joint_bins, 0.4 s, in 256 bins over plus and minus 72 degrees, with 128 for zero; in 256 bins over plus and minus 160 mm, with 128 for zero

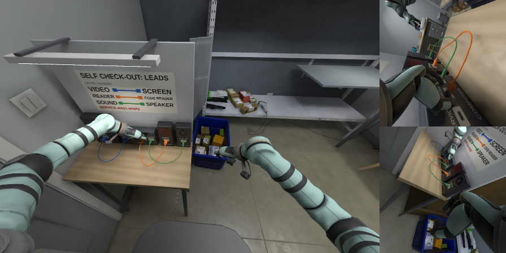R joints 23 37 -31 119 68 -87 18, 409 -122 128, 12 -8 -99, 56 83 0, 15, tips 15 20 90, 14 58 92, 5 36 62. L joints 43 54 -49 62 131 -63 -91, 545 320 75, 40 -2 -92, 4 100 -1, 12, tips 19 -22 90, 16 -55 92, 5 -38 54. Torso joints 372. Base. Camera 88 7 656, 70 5 -71, 7 -100 0

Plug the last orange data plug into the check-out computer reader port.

128 128 128 128 128 128 128 46 128 128 128 128 128 128 128 128 128 118 152 131 154 137 130 131 38 125 128 128 128 127 128 128 129 133 127 128 128 128
